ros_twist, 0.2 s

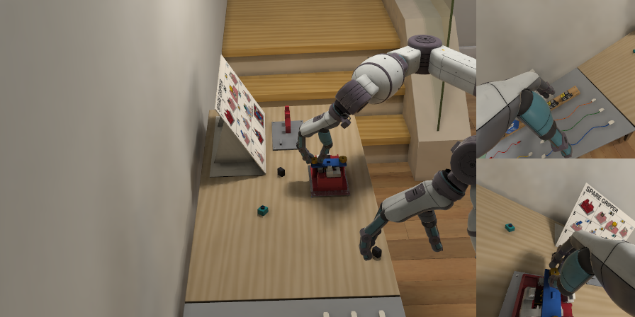R 739 -305 96, 1 0 -100, 95 -31 1, 14, tips 21 37 152, 34 72 155, 8 71 154. L 614 432 350, 0 0 -100, -100 0 0, 119, tips 21 14 152, 30 -130 154, 6 -130 154. Base. Camera 873 1467 1257, 5 -84 -54, -100 -2 -7

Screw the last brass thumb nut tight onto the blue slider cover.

right_twist: {linear: {x: 0.001, y: 0.003, z: 0.002}, angular: {x: 0.00, y: 0.01, z: -0.56}}
right_gripper: {position: 0.000}
right_thumb: {thumb_x: 0.000, thumb_y: 0.000, thumb_z: 0.000}
right_index: {index_x: 0.000, index_y: 0.000, index_z: 0.000}
right_middle: {middle_x: 0.000, middle_y: 0.000, middle_z: 0.000}
left_twist: {linear: {x: 0.000, y: 0.000, z: 0.000}, angular: {x: 0.00, y: 0.00, z: 0.00}}
left_gripper: {position: 0.119}
left_thumb: {thumb_x: 0.000, thumb_y: 0.000, thumb_z: 0.000}
left_index: {index_x: 0.000, index_y: 0.000, index_z: 0.000}
left_middle: {middle_x: 0.000, middle_y: 0.000, middle_z: 0.000}
cmd_vel: {linear: {x: 0.000, y: 0.000}, angular: {z: 0.00}}
